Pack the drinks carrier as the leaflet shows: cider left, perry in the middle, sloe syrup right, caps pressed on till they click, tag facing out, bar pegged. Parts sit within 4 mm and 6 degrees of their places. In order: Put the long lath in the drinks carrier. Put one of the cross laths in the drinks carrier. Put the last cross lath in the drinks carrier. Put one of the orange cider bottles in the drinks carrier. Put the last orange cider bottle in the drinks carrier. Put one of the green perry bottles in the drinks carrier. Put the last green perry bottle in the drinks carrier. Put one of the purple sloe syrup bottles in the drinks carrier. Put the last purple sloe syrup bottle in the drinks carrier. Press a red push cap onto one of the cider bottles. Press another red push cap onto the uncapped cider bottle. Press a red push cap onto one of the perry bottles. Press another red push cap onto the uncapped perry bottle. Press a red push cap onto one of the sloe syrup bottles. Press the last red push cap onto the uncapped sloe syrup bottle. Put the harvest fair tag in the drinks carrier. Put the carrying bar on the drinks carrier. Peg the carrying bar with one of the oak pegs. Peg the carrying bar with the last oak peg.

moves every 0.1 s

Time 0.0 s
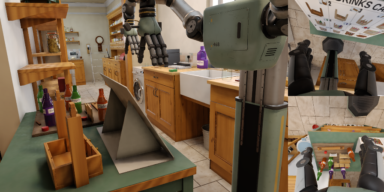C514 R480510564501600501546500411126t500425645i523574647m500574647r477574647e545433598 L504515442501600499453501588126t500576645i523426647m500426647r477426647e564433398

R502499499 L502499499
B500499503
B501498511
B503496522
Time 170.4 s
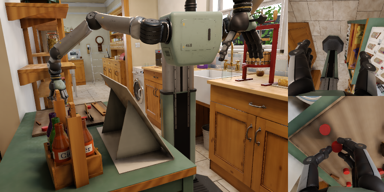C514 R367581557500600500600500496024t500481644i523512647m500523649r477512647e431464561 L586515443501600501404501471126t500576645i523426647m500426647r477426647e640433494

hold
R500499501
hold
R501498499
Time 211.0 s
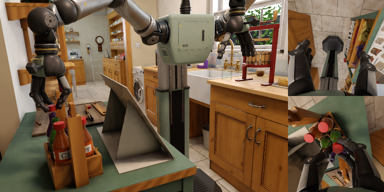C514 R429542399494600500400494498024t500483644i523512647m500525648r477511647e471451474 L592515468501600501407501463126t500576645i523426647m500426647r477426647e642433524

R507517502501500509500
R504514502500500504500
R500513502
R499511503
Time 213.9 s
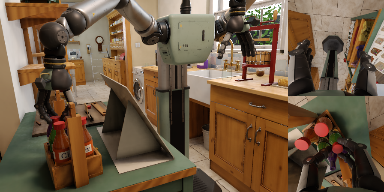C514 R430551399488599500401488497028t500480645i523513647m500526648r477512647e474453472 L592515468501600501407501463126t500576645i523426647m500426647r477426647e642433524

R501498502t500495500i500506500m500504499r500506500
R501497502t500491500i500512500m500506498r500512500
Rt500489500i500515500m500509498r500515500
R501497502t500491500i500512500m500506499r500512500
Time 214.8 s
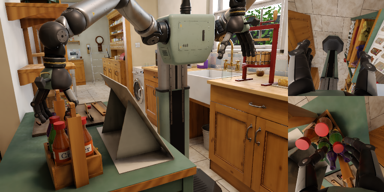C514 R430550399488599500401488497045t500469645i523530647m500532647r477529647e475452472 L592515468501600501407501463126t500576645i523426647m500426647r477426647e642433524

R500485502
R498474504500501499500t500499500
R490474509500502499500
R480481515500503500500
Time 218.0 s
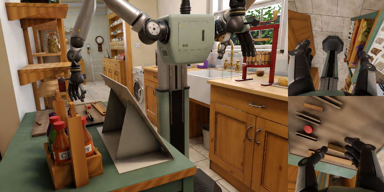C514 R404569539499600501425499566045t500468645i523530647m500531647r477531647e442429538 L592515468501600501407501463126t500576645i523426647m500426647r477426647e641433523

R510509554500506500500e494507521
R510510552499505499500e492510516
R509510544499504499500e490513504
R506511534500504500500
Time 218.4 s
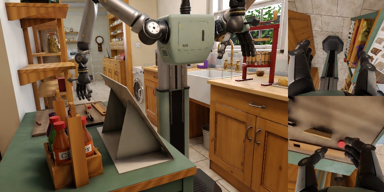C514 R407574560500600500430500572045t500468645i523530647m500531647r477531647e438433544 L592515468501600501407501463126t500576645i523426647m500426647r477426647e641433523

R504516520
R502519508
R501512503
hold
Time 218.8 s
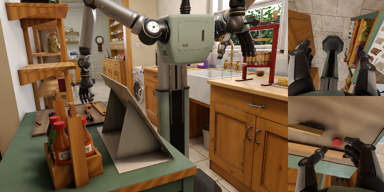C514 R408580565500600500432500573045t500468645i523530647m500531647r477531647e434439546 L592515468501600501407501463126t500576645i523426647m500426647r477426647e641433523

hold
hold
hold
hold
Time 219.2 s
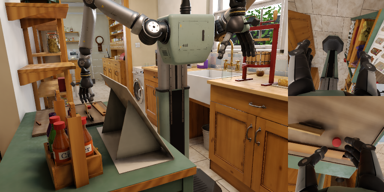C514 R408580565500600500432500573045t500468645i523530647m500531647r477531647e434439546 L592515468501600501407501463126t500576645i523426647m500426647r477426647e641433523

hold
hold
hold
R500500501
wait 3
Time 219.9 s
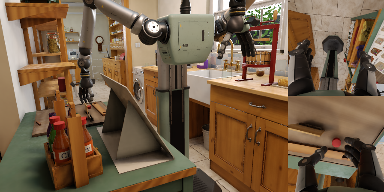C514 R408581565500600500432500573045t500468645i523530647m500531647r477531647e434439546 L592515468501600501407501463126t500576645i523426647m500426647r477426647e641433523

R500504501
R499509501500501500500
R499512500
R499512501
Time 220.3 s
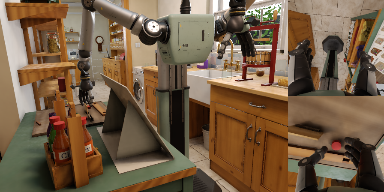C514 R407585565500600500432500574045t500468645i523530647m500531647r477531647e432442546 L592515468501600501407501463126t500576645i523426647m500426647r477426647e641433523

R500510501
R501508501
R501504501
hold
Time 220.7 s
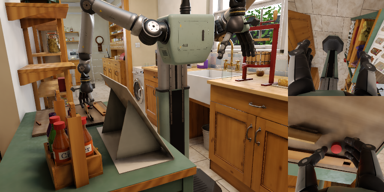C514 R407588565500600500432500574045t500468645i523530647m500531647r477531647e430445546 L592515468501600501407501463126t500576645i523426647m500426647r477426647e641433523

hold
Rt500509500i500491500m500492500r500490500
Rt500511500i500490501m500489501r500491502
Ri500490500m500489500r500490501
Ri500489500m500489500r500489500
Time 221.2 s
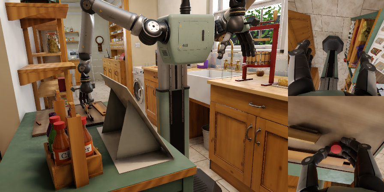C514 R407588565500600500432500574027t500477645i523521648m500522647r477522648e430445546 L592515468501600501407501463126t500576645i523426647m500426647r477426647e641433523

Ri500489499m500492499r500488499
Rt500504500m500487498
Rt500506499m500486497
Rt500509498
Rt500512497
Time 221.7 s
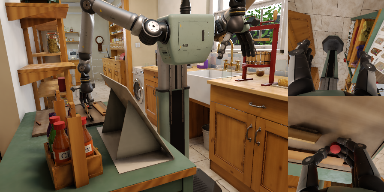C514 R407588565500600500432500574024t500476646i523511647m500518648r477511647e430445546 L592515468501600501407501463126t500576645i523426647m500426647r477426647e641433523

Rt500514496
Rt500516494
hold
hold
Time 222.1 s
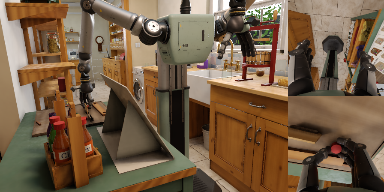C514 R407588565500600500432500574024t500479645i523511647m500521649r477511647e430445546 L592515468501600501407501463126t500576645i523426647m500426647r477426647e641433523

R500496502
R500492502
R501487501
R501484501
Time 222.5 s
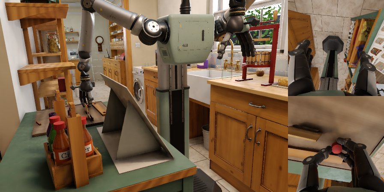C514 R407585565500600500432500574023t500481644i523511647m500522650r477511647e432442545 L592515468501600501407501463126t500576645i523426647m500426647r477426647e641433523

R501486501
R501490501
R500495501
hold
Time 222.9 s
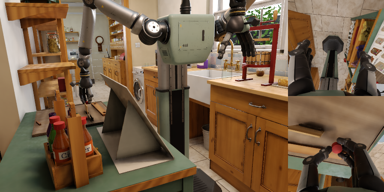C514 R407580565500600500432500574023t500481644i523511647m500522650r477511647e434439545 L592515468501600501407501463126t500576645i523426647m500426647r477426647e641433523

hold
hold
R500487498500503500500e507490502
R498477492500507500500
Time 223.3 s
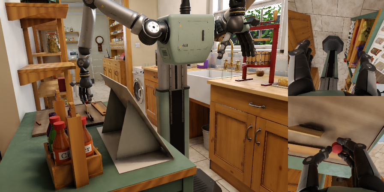C514 R407578565500600500434500575023t500481644i523511647m500522650r477511647e435437546 L592515468501600501407501463126t500576645i523426647m500426647r477426647e641433523

R495475480500510500500
R491479467500512500500
R488482458500514499500
R488484453500516499500
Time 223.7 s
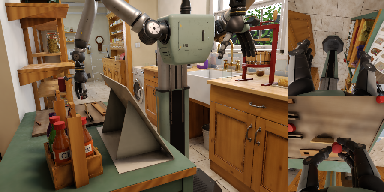C514 R404569551500600500448500586023t500481644i523511647m500522650r477511647e441429542 L592515468501600501407501463126t500576645i523426647m500426647r477426647e641433523

R491484452500517500500
R495482453500518500500
R500482453499518500500e508491495
R504483454499518500500e507492496
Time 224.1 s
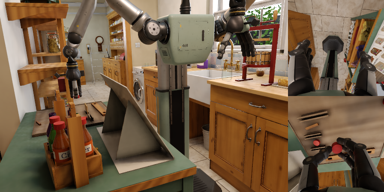C514 R402562530500600500473500596023t500481644i523511647m500522650r477511647e445425538 L592515468501600501407501463126t500576645i523426647m500426647r477426647e641433523

R508484455500519500500e507493495
R511485457500519500500
R512485458500518500500
R513485459500518500500
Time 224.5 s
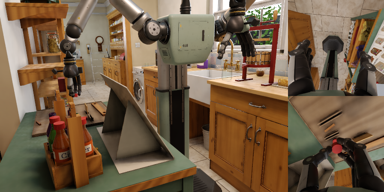C514 R406556510500600500501500600023t500481644i523511647m500522650r477511647e448422536 L592515468501600501407501463126t500576645i523426647m500426647r477426647e641433523

R514485460500518500500
R514485460499518500500
R513485461499518500500
R512485460500518499500
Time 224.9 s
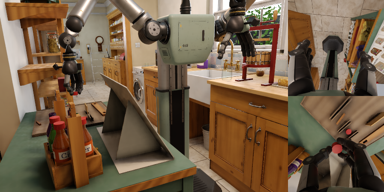C514 R413550492500600500528500596023t500481644i523511647m500523650r477511647e450421533 L592515468501600501407501463126t500576645i523426647m500426647r477426647e641433523

R512486460500519499500
R513486460500519500500
R514486460500518500500
R514485460500518500500e495508486
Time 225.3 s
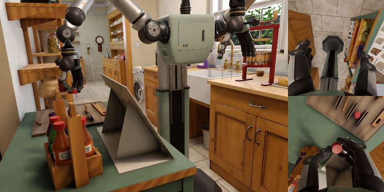C514 R419544474500600500553500585023t500481644i523511647m500523650r477511647e450422528 L592515468501600501407501463126t500576645i523426647m500426647r477426647e641433524

R514485460499518500500e491512487
R513485460499518500500e494511483
R513485460500518500500
R514485459500519500500
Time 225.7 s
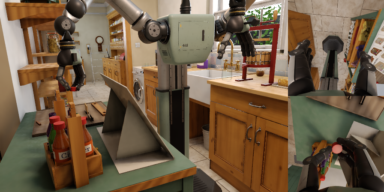C514 R425538456500600500575500567023t500481644i523511647m500523650r477511647e449426520 L592515468501600501407501463126t500576645i523426647m500426647r477426647e641433524

R514485458500518500500
R514484457500518500500
R514484456500518499500
R515483455499518499500
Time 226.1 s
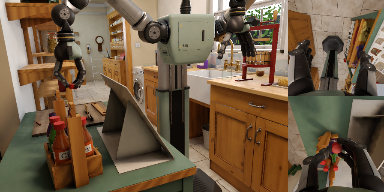C514 R431531436500600501590500543023t500481644i523511647m500523650r477511647e452429507 L592515468501600501407501463126t500576645i523426647m500426647r477426647e642433524

R515483454499518500500
R515484455500517500500
R514491457500515500500
R512502463499513500500
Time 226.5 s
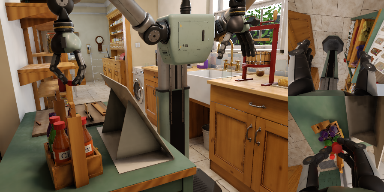C514 R438526416500600501598500519023t500481644i523511647m500523650r477511647e462434491 L592515468501600501407501463126t500576645i523426647m500426647r477426647e642433524

R509517473499512500500
R505528485499511500500
R502530494499507500500
R501524499499503500500
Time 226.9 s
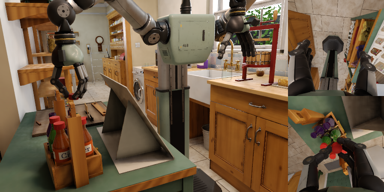C514 R441536407500600500600500504023t500481644i523511647m500523650r477511647e464443482 L592515468501600501407501463126t500576645i523426647m500426647r477426647e642433524

R501513502
R502503502
hold
R501498502500501500500
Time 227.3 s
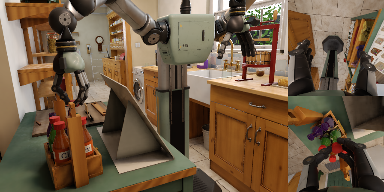C514 R442540407500600500600500503023t500481644i523511647m500523650r477511647e463445482 L592515468501600501407501463126t500576645i523426647m500426647r477426647e642433524

hold
hold
hold
hold
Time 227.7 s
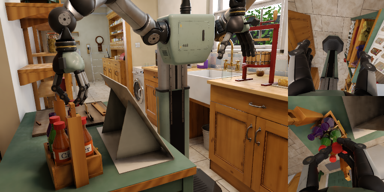C514 R441540407500600500600500502023t500481644i523511647m500523650r477511647e463445482 L592515468501600501407501463126t500576645i523426647m500426647r477426647e642433524

hold
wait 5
R498506503500500494500
R496514503500500489500
R496517503500500492500
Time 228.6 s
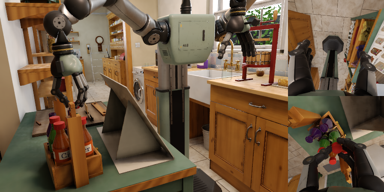C514 R441543407508600501600492502023t500481644i523511647m500523650r477511647e461449481 L592515468501600501407501463126t500576645i523426647m500426647r477426647e642433524

R499515502
R501512502
R501510503
R501508502
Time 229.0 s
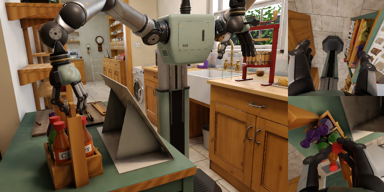C514 R440550408511599501599489502023t500482644i523511647m500523650r477511647e459453481 L592515468501600501407501463126t500576645i523426647m500426647r477426647e642433524

R501508502
R500506502
R500503502
R500498502
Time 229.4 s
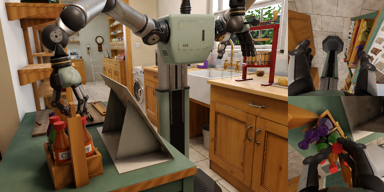C514 R440551407511599500599489502023t500482643i523511647m500523650r477511647e459454480 L592515468501600501407501463126t500576645i523426647m500426647r477426647e641433524

R501494502
R501490502
R501488502
R501489502
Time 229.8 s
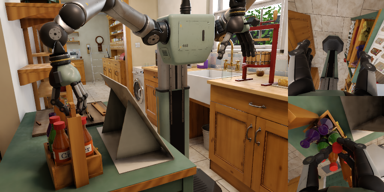C514 R440549407511599501599489502023t500482644i523511647m500523650r477511647e459452481 L592515468501600501407501463126t500576645i523426647m500426647r477426647e642433524

hold
hold
R501497502
hold
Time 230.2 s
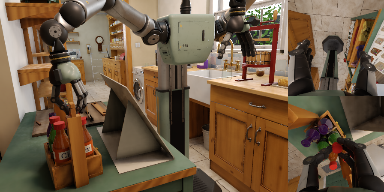C514 R440548407511599501599489502023t500482644i523511647m500523650r477511647e459452481 L592515468501600501407501463126t500576645i523426647m500426647r477426647e642433524

hold
hold
hold
hold
R501503502t500498501m500491498
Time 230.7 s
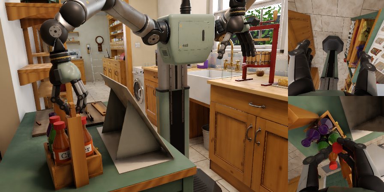C514 R440548407511599501599489502024t500482644i523511647m500523650r477511647e459452481 L592515468501600501407501463126t500576645i523426647m500426647r477426647e642433524

R501507502499500500500t500499500m500499500
R501506502i500501500m500501500r500501500
R501502501m500502500
Rt500500499i500502500r500502500
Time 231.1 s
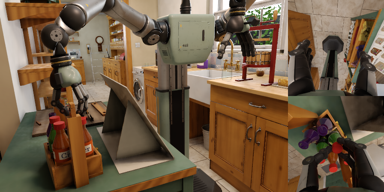C514 R440551407511599500599489502027t500480644i523512647m500525650r477512647e458453481 L592515468501600501407501463126t500576645i523426647m500426647r477426647e642433524

R500499502t500499500i500502500m500501500r500502500
R500498502t500495500i500506500m500504499r500506500
Rt500491501i500512500m500506497r500512500
R501497502t500487501i500515500r500515500
Rt500489501i500513500r500513500
